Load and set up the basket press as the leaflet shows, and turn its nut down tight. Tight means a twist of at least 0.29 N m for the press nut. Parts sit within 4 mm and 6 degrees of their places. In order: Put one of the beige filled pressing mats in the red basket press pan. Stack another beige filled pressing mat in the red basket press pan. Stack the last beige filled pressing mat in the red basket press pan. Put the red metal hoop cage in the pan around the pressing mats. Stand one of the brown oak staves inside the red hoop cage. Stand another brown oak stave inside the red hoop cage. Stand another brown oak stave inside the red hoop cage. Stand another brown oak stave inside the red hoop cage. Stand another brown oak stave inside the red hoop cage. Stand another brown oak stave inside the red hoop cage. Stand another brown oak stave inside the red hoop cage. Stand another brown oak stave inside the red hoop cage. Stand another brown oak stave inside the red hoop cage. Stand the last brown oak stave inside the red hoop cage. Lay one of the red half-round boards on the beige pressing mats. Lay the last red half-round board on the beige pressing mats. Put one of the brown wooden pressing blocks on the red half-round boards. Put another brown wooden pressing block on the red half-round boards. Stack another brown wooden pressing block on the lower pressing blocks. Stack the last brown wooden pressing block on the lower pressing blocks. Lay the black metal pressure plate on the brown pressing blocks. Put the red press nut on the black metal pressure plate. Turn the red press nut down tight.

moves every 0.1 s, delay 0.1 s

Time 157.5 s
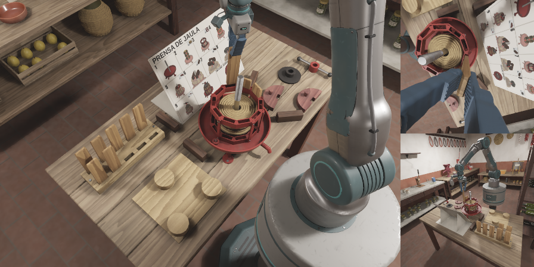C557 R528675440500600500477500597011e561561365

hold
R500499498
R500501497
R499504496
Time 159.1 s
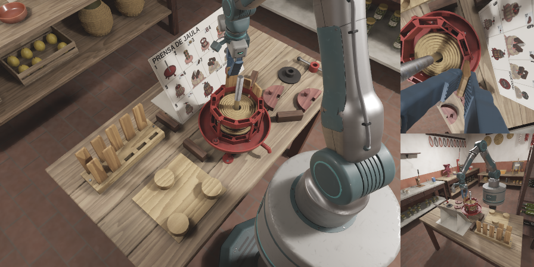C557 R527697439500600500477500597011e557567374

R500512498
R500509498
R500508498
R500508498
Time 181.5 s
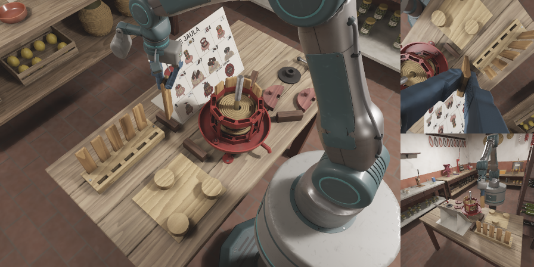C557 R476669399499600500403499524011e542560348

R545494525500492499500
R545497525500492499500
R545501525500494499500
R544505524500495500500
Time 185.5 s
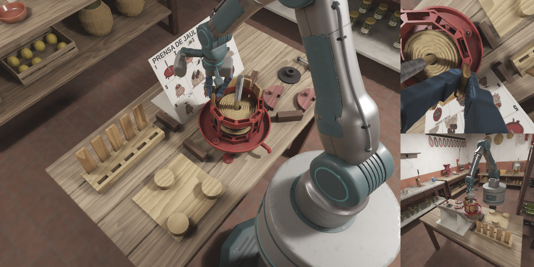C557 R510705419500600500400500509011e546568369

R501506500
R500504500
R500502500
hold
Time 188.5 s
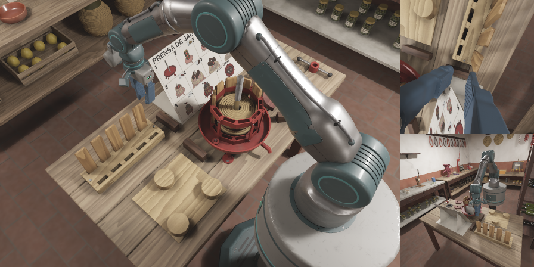C557 R448708418501600500423501564026e515591370

R482532500
R494527501500500502500
R500519500
R503513499
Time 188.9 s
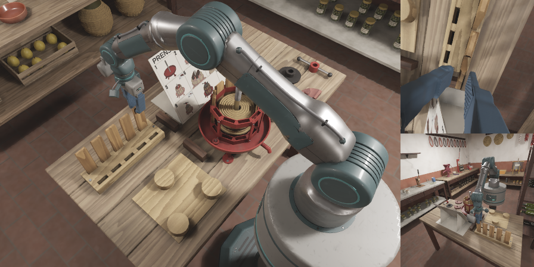C557 R440720419500600500425500566026e507604372

R503510498
R502505499
hold
hold
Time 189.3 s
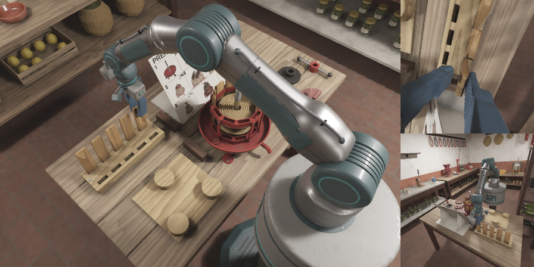C557 R441724418500600500425500566026e506606372

R501498500500500500474
hold
hold
hold
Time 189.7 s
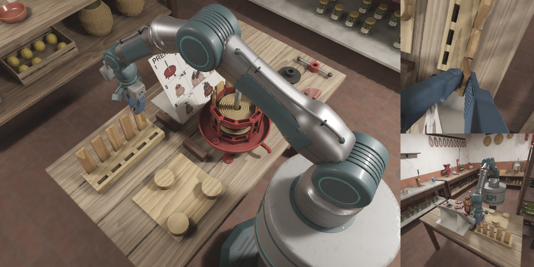C557 R441724418500600500425500566011e506606372

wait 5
R502498500
hold
hold
hold
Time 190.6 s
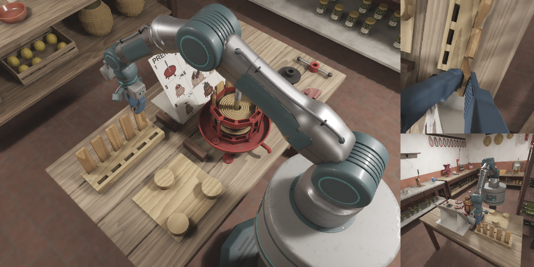C557 R441724418500600500425500566011e506606373

R501494499
R501488499
R501483499
R502481499
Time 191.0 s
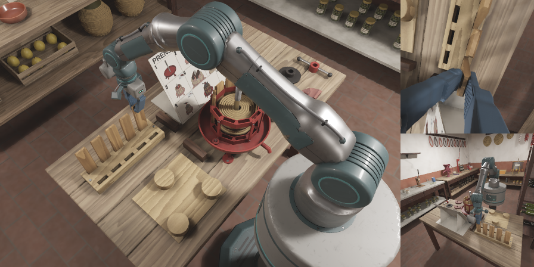C557 R441721418500600500425500566011e507605372

R502475499
R503469498
R507462496500498499500
R512457494500495500500
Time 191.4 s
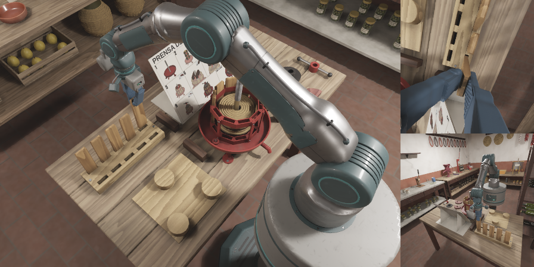C557 R442710418500600500425500566011e509599370

R519455492500490500500
R525457491500485500500
R527462491500482499500
R527467492499482499500
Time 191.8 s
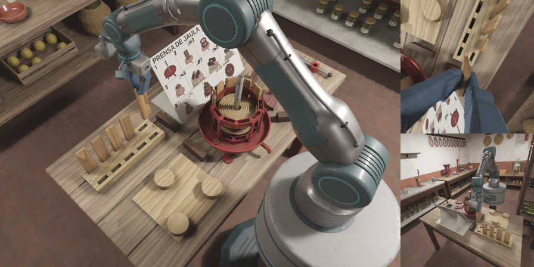C557 R450692415499600501414499552011e518585365

R527473492499482499500
R528477492500482500500
R529479493500482500500
R530479493500482499500
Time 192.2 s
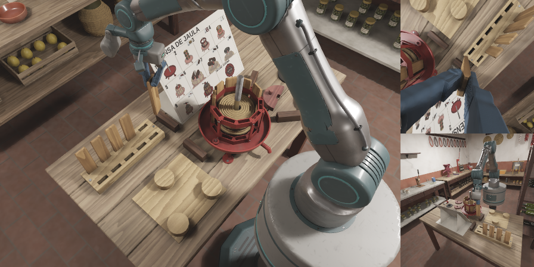C557 R462681412499600500404499527011e528573360

R529481493500482499500
R529483492500482499500
R530484492499482499500
R531484493499482499500
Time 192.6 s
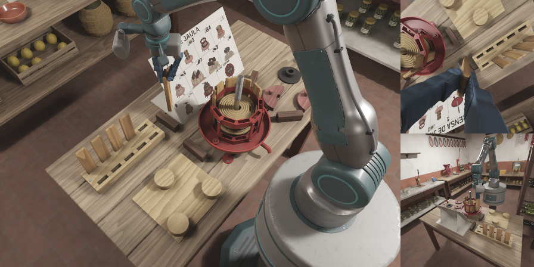C557 R474674409500600501400500500011e538565356

R533485493500482500500
R536487493500482500500
R539489493500482499500
R542492494500482499500
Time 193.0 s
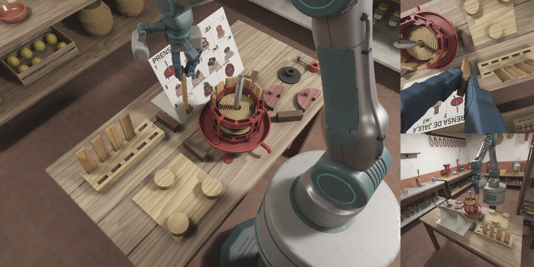C557 R488669406499600500404499473011e548558350

R545496494500483499500
R547501495500485499500
R540509497500490499500
R531514499500495499500
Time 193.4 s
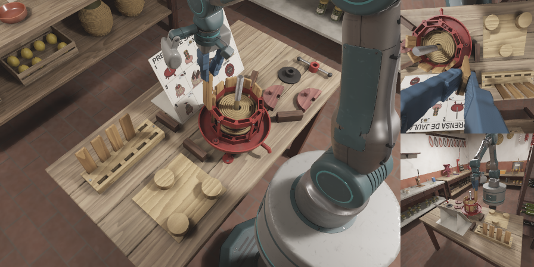C557 R507668405499600500413499451010e559553344

R518515501
R508511502
R503506501
R502501499500500500500
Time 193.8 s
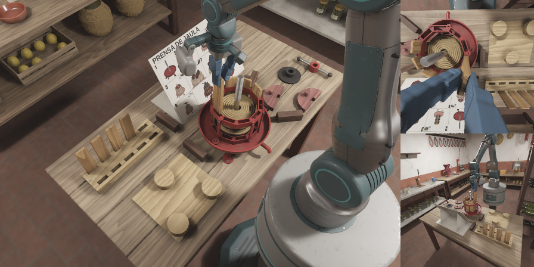C557 R513674406500600500414500449010e561553345

R501499498
hold
R500499499
hold
R500499499
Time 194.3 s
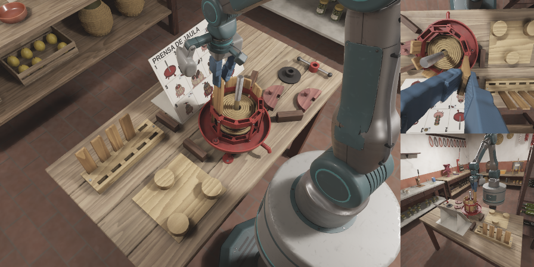C557 R514675405500600500414500449010e561553346

R500499499
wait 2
R500501499
R500503500
R500505500
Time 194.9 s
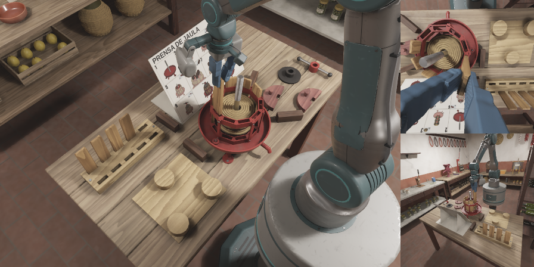C557 R513675406500600500414500449010e561553346

R500507500
R501509499
R501511498
R501515498
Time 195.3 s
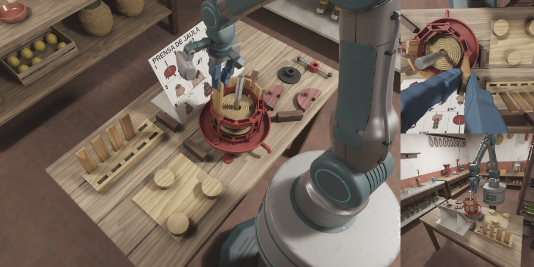C557 R513679406500600500414500449010e559554348

R501519499
R501522500
R501525500
R501526499
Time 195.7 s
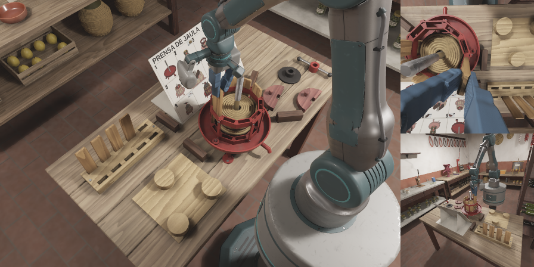C557 R513688406500600500414500449010e556556352

R500525499
R500520499
R500516499
R500512499
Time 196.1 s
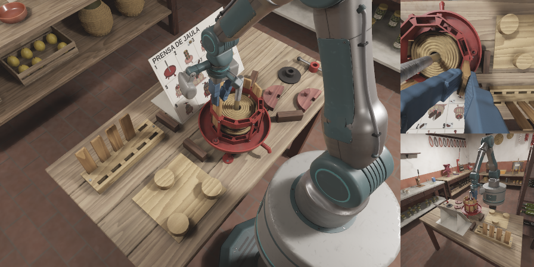C557 R513699406500600500414500449010e551560358

R500510500
R500508500
R500507500
R500508500
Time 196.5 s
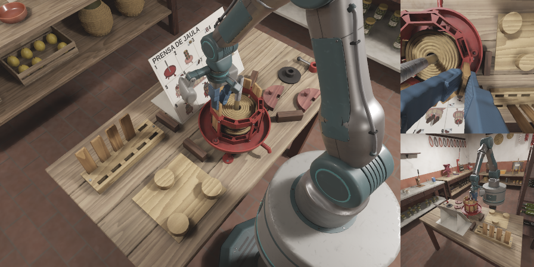C557 R513703406500600499414500449010e549562361

R500509499
R500508500
R500506500
R500504500
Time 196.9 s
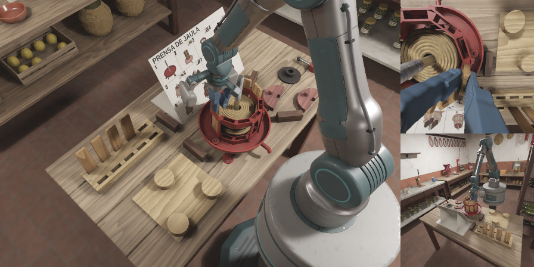C557 R514707406500600499414500449011e547564363

R500502500
hold
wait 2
R500499500501500500515
hold
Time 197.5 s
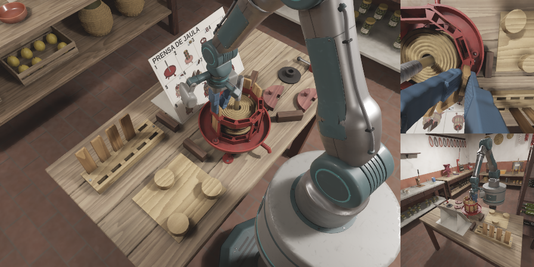C557 R514708406500600499414500449011e546565364

hold
R500499499
hold
hold
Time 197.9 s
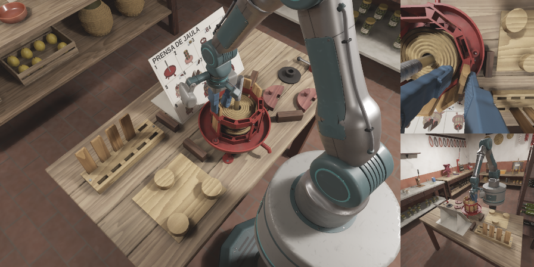C557 R513709406500600500414500449026e546565364

hold
hold
R500493498
R499486497
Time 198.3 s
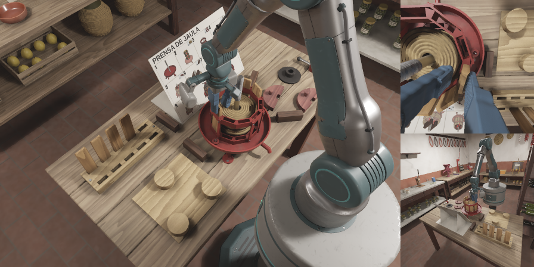C557 R513708406500600500414500449026e546565364

R497477496
R493472495500499500500
R480476493500494500500
R467484490500489500500
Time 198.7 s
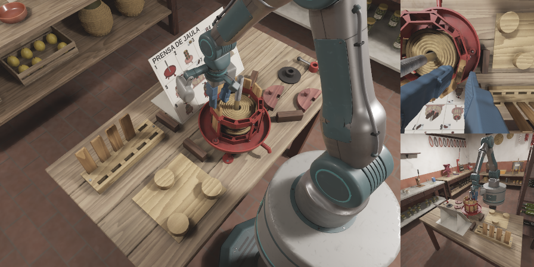C557 R511699405500600501415500448026e549561359

R464492492499485500500
R468497495499482500500
R474499496500481500500
R476498497500481501500
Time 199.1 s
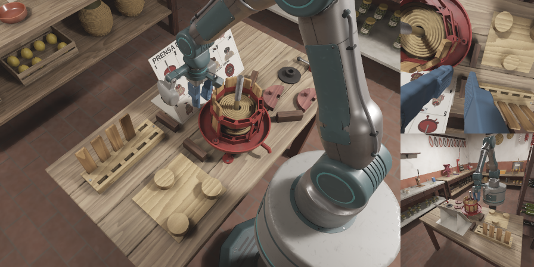C557 R496696402501600500429500429026e544562356

R477499498500481501500
R478500500500482501500
R478501500500482500500
R479501500500481500500
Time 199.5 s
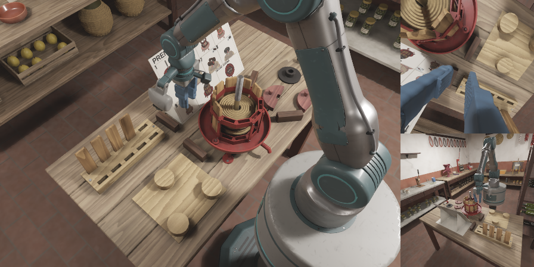C557 R486696402500600500451500413026e539565357

R480501500500481501500
R481502499500482501500
R482502499500482500500
R481502500500481500500
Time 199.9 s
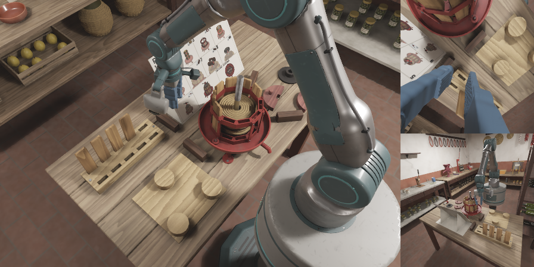C557 R477697402500600500477500403026e534568358

R481502500500481500500
R481503500500482500500
R481502500500482501500
R480502501500482501500
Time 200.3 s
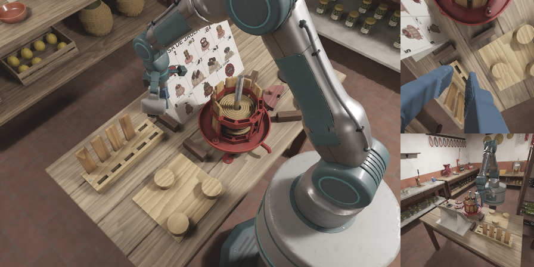C557 R469699402501600500505500400026e528572359

R481503501500481501500
R481505501500481500500
R480505501500482500500
R479504500500482500500
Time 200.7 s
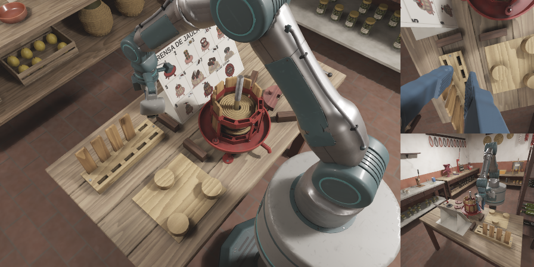C557 R460701402500600500533500406026e523576360

R479504501500482501500
R478505502501481501500
R476507502501481501500
R473509502500482500500
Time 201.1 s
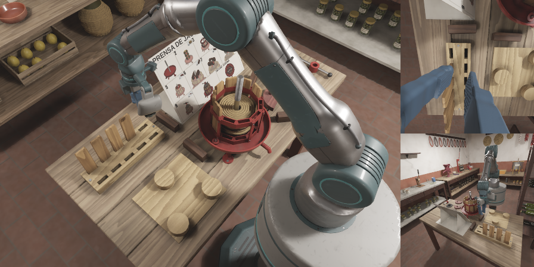C557 R451703403500600500558500418026e517582361

R470514502500484500500
R468519502500486501500
R474525501500491501500
R483529501
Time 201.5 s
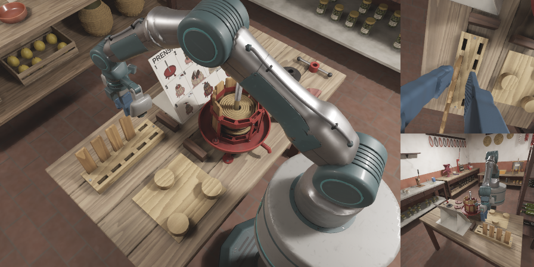C557 R437711404500600500575499433026e508594363

R492526501
R498520501
R501514500
R500510501
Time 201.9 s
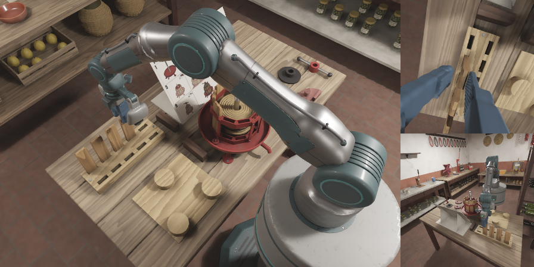C557 R434721404500600500575499434026e503603365

R500504500
hold
hold
R501499500500500500474
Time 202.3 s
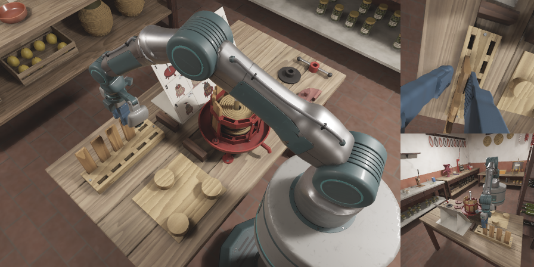C557 R433724404500600500575500434026e502605365

hold
hold
hold
hold
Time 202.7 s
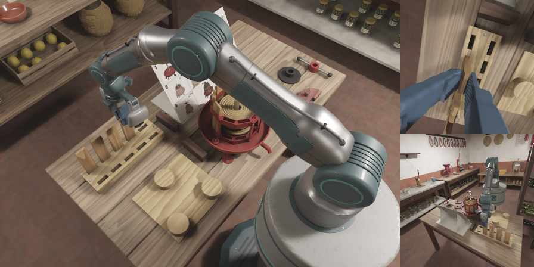C557 R433724404500600500575500434011e502605365

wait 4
R502498500
hold
R502497500
hold
hold
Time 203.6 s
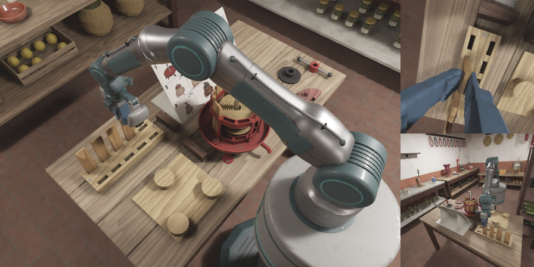C557 R434724404500600500575500434011e502605365

hold
R501494499
R501489499
R502485499
R502482500
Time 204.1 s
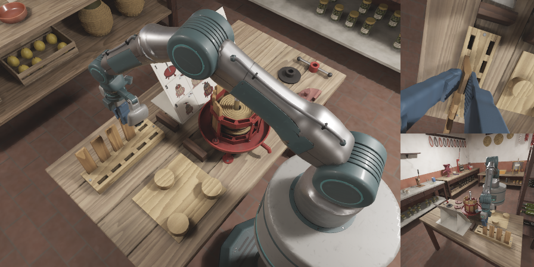C557 R434722404500600500575500434011e503604365

R502476500
R503471500
R507464497500501500500
R513459494500502500500
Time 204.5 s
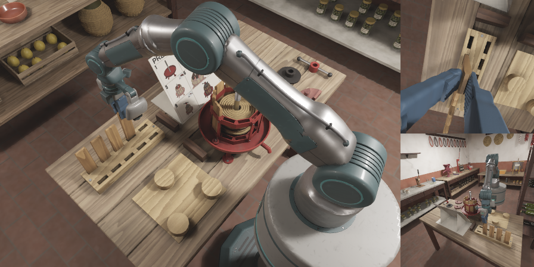C557 R434712404500600500575500434011e505598363

R521456491500507500500
R528458491500511500500
R533462491500515499500
R536465490499517499500
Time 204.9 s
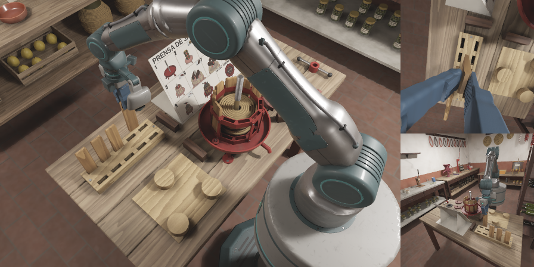C557 R442695401499600500569501427011e515584359

R536470489499517499500
R536473490500517499500
R535477492500518499500
R535480493500518500500
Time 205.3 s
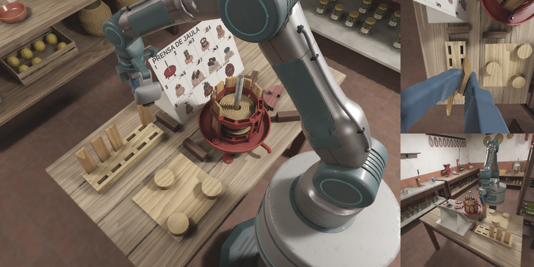C557 R457683397500600500549501413011e527570353

R535483493499518500500
R535484493499518499500
R535485493500518499500
R536486492500518499500
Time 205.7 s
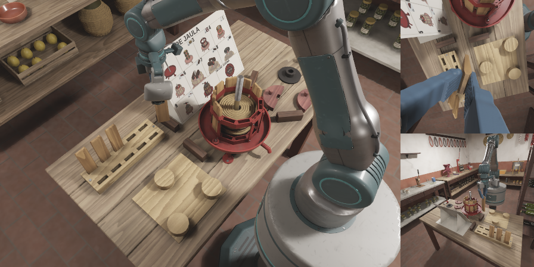C557 R471675395500600500524500403011e539561348

R538487492500518500500
R540488494500518500500
R541489496500517499500
R543490498499517499500
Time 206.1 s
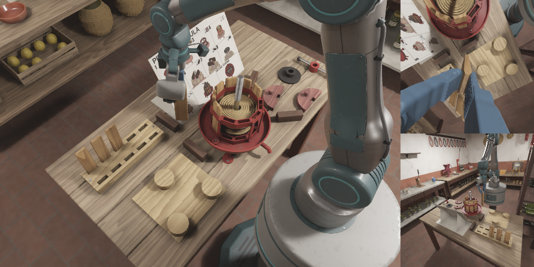C557 R487670392499600500497500400011e552555342

R546492498499517499500
R548495499500517500500
R549499502501515499500
R547503505500512499500
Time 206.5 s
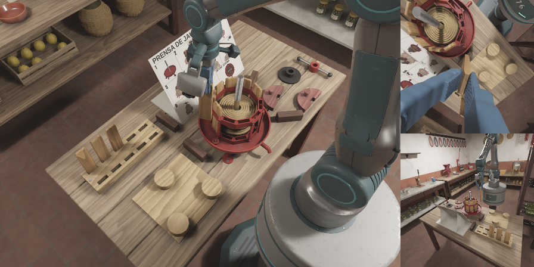C557 R506667391499600500472499404011e564550336

R538509508500507499500
R528514510
R516515509
R507512506
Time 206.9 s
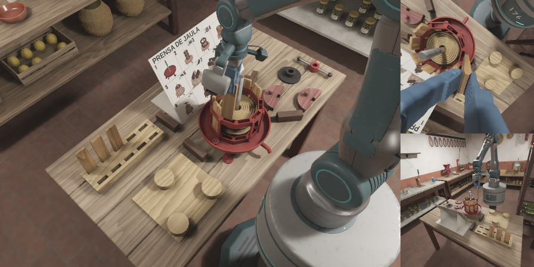C557 R522671395499600500461499408011e569549335

R502506502
R501500500
R501498499
hold
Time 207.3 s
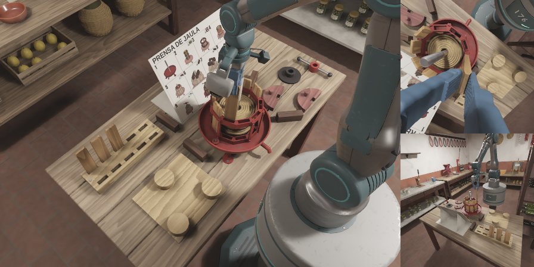C557 R524675397500600500461500408011e568550338

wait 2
R500499499
hold
R500499498
hold
R500499499
